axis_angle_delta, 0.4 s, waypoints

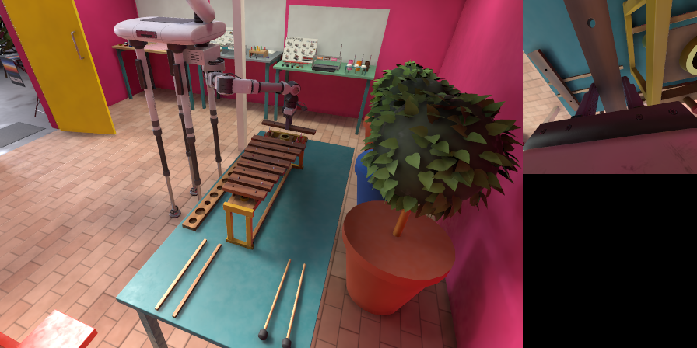R 745 -71 221, -4 0 -100, -1 -100 0, 41. Base. Camera 1116 -1529 933, -28 77 -58, 94 35 1

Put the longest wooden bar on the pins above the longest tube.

position: 1.2 -9.1 6.5; rotation: -0.16 0.95 -0.27 2.0; gripper: 2.8
base: 0.1 0.0 0.0
